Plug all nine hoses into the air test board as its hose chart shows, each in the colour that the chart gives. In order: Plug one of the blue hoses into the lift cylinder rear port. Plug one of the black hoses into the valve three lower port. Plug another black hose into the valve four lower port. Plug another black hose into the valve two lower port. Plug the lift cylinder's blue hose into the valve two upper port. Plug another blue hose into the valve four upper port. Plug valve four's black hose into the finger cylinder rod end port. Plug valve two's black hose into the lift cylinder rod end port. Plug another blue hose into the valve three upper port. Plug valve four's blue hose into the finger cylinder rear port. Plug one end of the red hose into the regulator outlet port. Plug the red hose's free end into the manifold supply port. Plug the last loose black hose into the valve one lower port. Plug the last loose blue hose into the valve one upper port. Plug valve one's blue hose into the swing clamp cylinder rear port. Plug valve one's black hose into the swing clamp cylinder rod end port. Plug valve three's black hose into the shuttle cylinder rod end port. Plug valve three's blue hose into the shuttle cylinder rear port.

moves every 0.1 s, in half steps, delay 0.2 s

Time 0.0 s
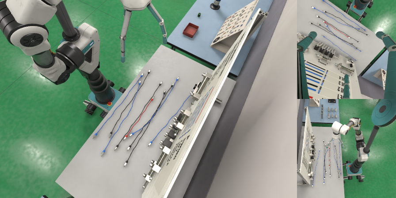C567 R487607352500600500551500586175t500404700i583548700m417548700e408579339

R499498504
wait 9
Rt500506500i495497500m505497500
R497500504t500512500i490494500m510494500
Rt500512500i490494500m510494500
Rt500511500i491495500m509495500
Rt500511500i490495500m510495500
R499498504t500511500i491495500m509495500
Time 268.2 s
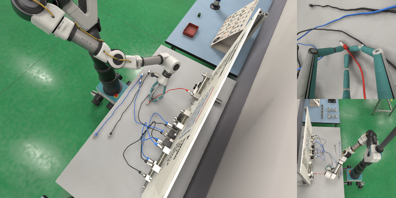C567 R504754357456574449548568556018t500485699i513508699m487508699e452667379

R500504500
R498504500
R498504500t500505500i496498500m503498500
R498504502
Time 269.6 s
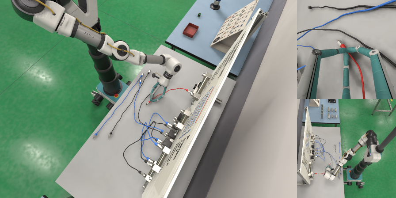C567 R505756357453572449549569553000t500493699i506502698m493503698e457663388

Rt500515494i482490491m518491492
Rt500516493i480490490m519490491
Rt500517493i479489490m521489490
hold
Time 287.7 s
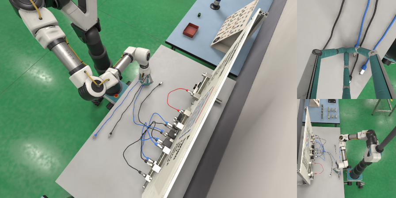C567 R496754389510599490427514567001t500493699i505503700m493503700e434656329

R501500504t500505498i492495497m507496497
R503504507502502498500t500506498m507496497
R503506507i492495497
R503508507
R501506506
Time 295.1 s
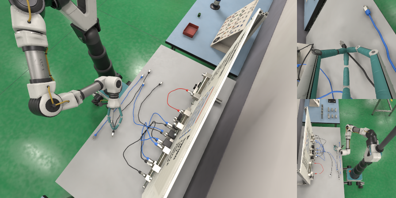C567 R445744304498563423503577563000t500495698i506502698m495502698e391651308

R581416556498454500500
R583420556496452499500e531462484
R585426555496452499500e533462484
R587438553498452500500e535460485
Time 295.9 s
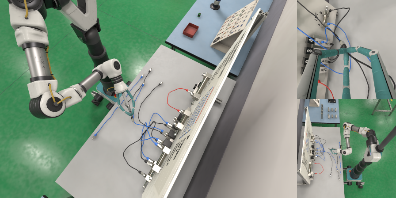C567 R475719320536562430472579555000t500495698i506502698m495502698e401641303

R599494543498452498500
R598502538498454498500
R593514530500458500500
R588528519500464500500
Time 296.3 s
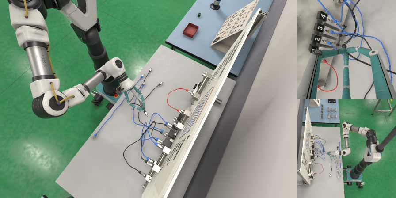C567 R492717328554561442459579545000t500495698i505502698m495502698e404639303

R583540510500470500500
R578548503500474500500
R573550500500478500500
R557542498500482500500e506520511
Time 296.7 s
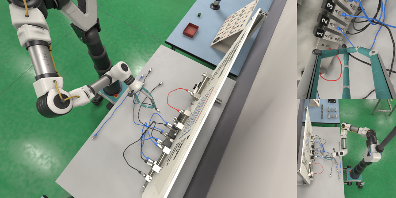C567 R508721332565561454450579535000t500496698i505503698m495502698e410637304

R540530500500488500500e495522509
R522516501500492498500
hold
hold
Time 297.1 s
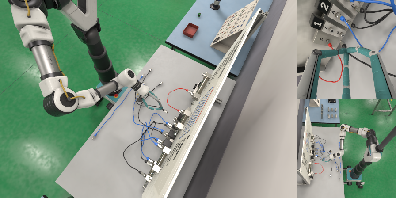C567 R519729332569561461447579529000t500496698i505503698m495502698e413640306

hold
hold
hold
R499508494498498498500
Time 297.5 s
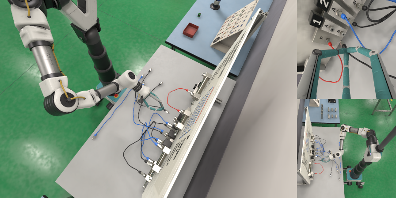C567 R520730332571560463447580528000t500496698i505503698m495502698e412641307

R500520486497496493500
R503538476493496491500
R508544471494494489500
R512540475495494491500
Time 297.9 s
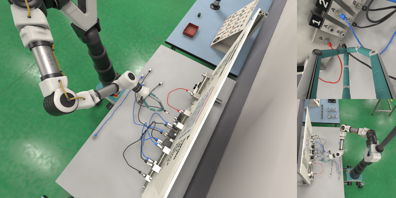C567 R520731331572559463448581528000t500496698i505503698m495502698e411642307

R515526480
R510514489498498498500
hold
hold
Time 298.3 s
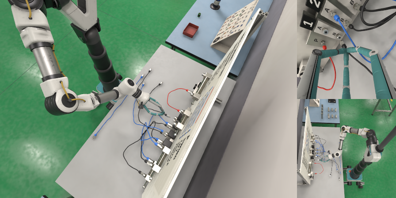C567 R522738327575554463451584524000t500496698i505503698m495502698e410646309

hold
hold
R506496499
R513494496
R519494493
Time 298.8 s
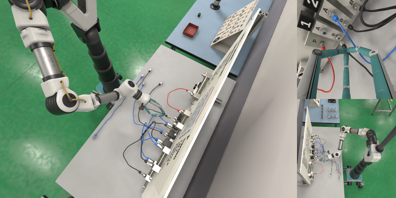C567 R523739326576554463451584523000t500496698i505503698m495502698e410646309

R520494491
R520496491
R517496492498502500500
R515496494
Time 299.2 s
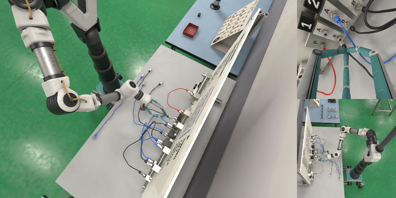C567 R525738324576554463451584523000t500496698i505503698m495502698e412646309

R512496498498504498500
hold
R507496497
hold
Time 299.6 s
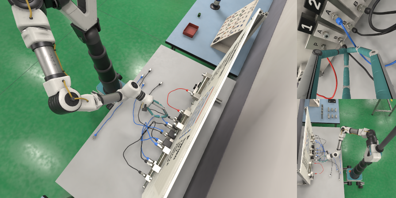C567 R528738323575554462452584523000t500496697i505503698m495503698e413646310

hold
R509496493
R514496490
R518494486
R520492485
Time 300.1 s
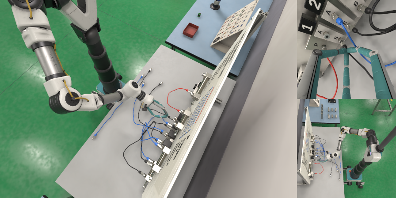C567 R528738323575553462452585524000t500496697i505503698m495503698e413646310

R523490483
R525488481
R527488480e512488498
R527488480
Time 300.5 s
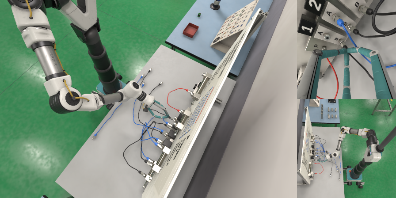C567 R529738322575554462452584524000t500497697i505505698m495504698e414646310

hold
R518490486
hold
hold
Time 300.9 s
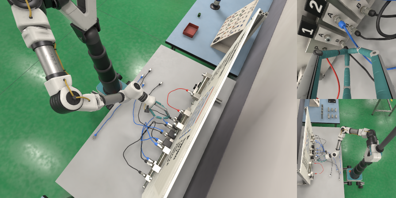C567 R531737321575554462452584524000t500499696i504507698m495505698e415645310

hold
R511492492
R505492497
R500494500
R495496505
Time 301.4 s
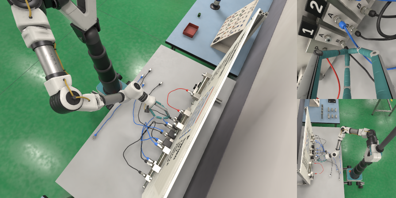C567 R531737321575554462451584524000t500499696i504507698m495506698e415645310

R491498509
R488498510
R491498509
hold
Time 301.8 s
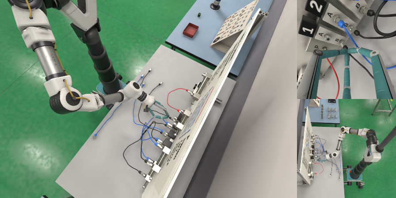C567 R530737322575554462452584524000t500498697i505506698m495504698e414645310

hold
hold
hold
Rt500507497i486490493m515491493
R499496504t500496500i499498498m502499498
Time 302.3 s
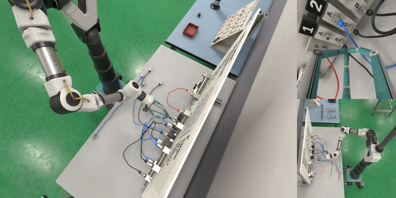C567 R529737322576553461453585524000t500497697i505504698m495503698e414646310

Rt500489502i507503501m493504501
Rt500489502i509504501m492506501
Ri508504502m492506502
Ri504502501m497502501
Ri500501500
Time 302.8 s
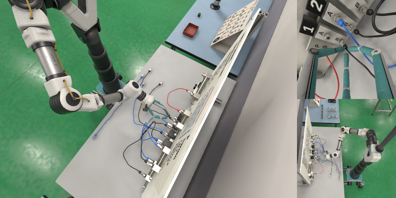C567 R529737323576553461453585524015t500486699i512507699m488507699e414646310

Ri499500500
hold
R497496504
R493490507
R482478514500498500500
R468464524500496502500
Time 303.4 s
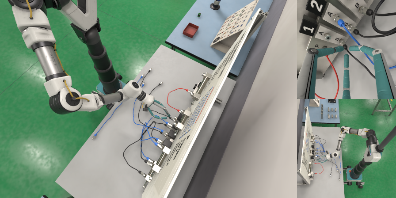C567 R529737323575553461453585524018t500484699i513508700m486508700e414646310

R452450540499488504500
R437442556499480506500e453454461
R425442570501470508500e433458460
R418448581501464508500e420466464
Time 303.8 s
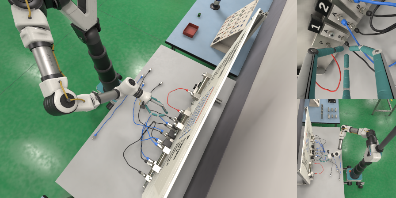C567 R523732327576554464450584522019t500484699i513508700m486508700e410643307

R418460591501460510500e423472471
R419480599501456510500e428486482
R424500606500454512500e437498491
R425516611500454512500e454502495
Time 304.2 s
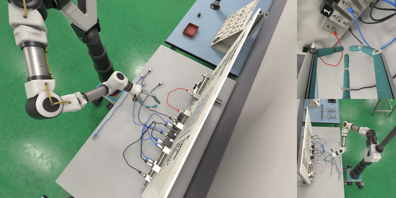C567 R510724341579558480443581511019t500484699i513508700m486508700e400637302

R429522611500454512500e458510500
R429526613500454512500e463514503
R434528608501458510500
R437530600501460510500
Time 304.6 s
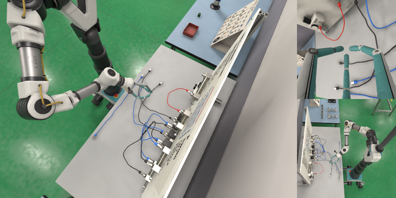C567 R498727360577564500436577496019t500484699i513508700m486508700e392637301

R444536591501466508500e484524510
R450538584501470508500e486528512
R454540578501474508500
R457540575499474506500
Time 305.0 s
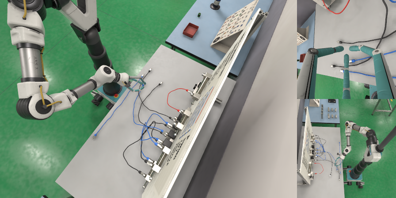C567 R488733377572568516435573482019t500484699i513508700m486508700e389641302

R459542571499476506500
R460542569499476506500
R463536559501480506500e498524514
R471526548501484504500e490522513
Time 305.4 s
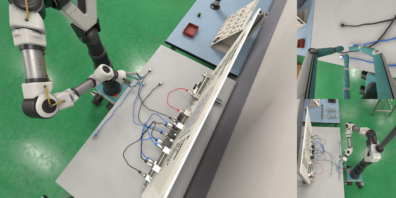C567 R481740390566570526435571472019t500484699i513508700m486508700e390646305

R481516532499490504500e484518510
R491508517500494502500e489508505
hold
hold
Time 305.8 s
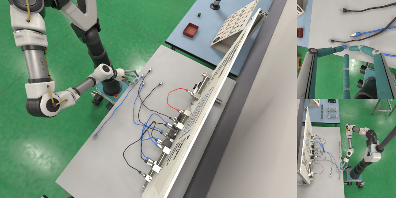C567 R476745397562572532436570467019t500484699i513508700m486508700e390650307

hold
R505504505500496498500
R513514508501492496500
R520526513503486494500
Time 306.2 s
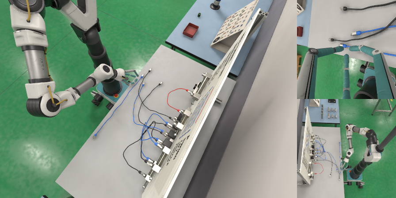C567 R476745398561572532436569466019t500484699i513508700m486508700e390650307

R526534514505482493500
R528538516505480493500
R526538514505482493500
R519532511
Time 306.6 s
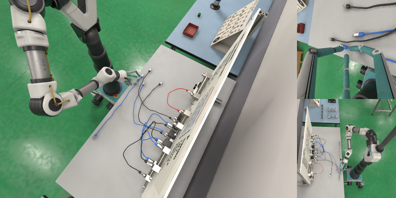C567 R479749400561569538442572463019t500484699i513508700m486508700e391653309

R509524507502492498500
R503514505
Rt500502501i497498500m503498500
R500504502t500504500i495498500m505498500
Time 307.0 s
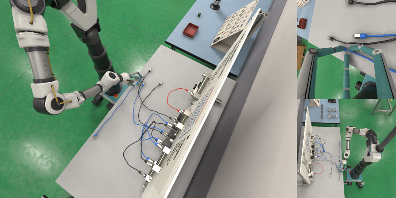C567 R482755401560567544446574461018t500484699i513508700m486508700e391657312

R500504502t500505500i495498500m505498500
R499504504t500503499i497499499m503499499
R499504504t500509497i490495496m510495496
Rt500513495i484492493m516492493
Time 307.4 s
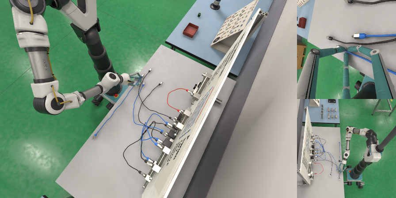C567 R482756401560567544446574460007t500489699i509504699m491504699e390658313

Rt500512495i484492493m517492493
Rt500511496i484492493m517492493
Rt500511496i483491492m518492492
Rt500512496i482491492m519491492
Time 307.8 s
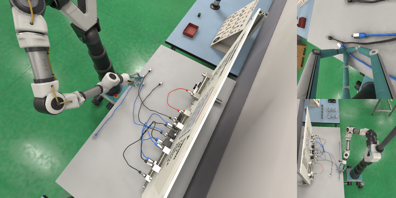C567 R482756401560567544446574460000t500495697i506502698m494502698e390659313

Rt500513495i480490491m520490491
Rt500514495i479489490m522489490
hold
hold
R502492502t500514494
